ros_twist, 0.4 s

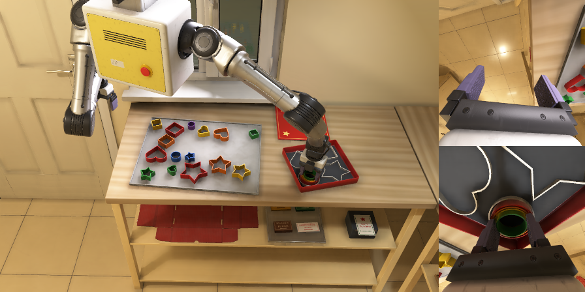R 166 -620 41, 0 0 -100, -12 -99 0, 52. L 111 324 148, 0 0 -100, 0 -100 0, 94. Base. Camera -1067 -747 1319, 66 29 -69, 40 -92 0

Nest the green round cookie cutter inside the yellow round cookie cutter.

right_twist: {linear: {x: -0.001, y: 0.000, z: -0.001}, angular: {x: 0.00, y: 0.00, z: 0.00}}
right_gripper: {position: 0.067}
left_twist: {linear: {x: 0.000, y: 0.000, z: 0.000}, angular: {x: 0.00, y: 0.00, z: 0.00}}
left_gripper: {position: 0.094}
cmd_vel: {linear: {x: 0.000, y: 0.000}, angular: {z: 0.000}}
